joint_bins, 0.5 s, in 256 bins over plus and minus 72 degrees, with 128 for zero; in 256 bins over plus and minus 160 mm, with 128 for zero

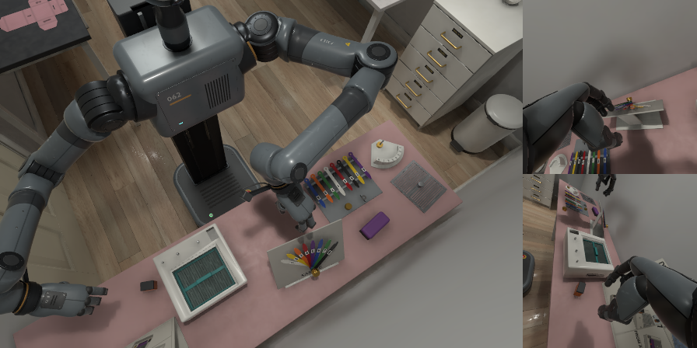R joints -14 52 40 114 91 -98 -46, 390 -485 223, 0 0 -100, 64 76 0, 23, tips 17 19 124, 26 73 125, 6 44 75, -13 40 67. L joints 85 55 -72 114 -120 91 -86, 502 50 255, 0 -1 -100, -95 -31 0, 44, tips 17 -17 124, 26 -77 125, 6 -77 125, -13 -41 67. Torso joints 694. Base. Camera 612 -144 1043, -31 23 -92, 54 84 3

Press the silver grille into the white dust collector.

128 128 128 128 128 128 128 61 128 128 128 128 128 128 128 128 128 128 128 128 120 159 129 135 131 119 121 116 128 128 128 128 128 128 128 128 128 128 128 128 128 128 128 128
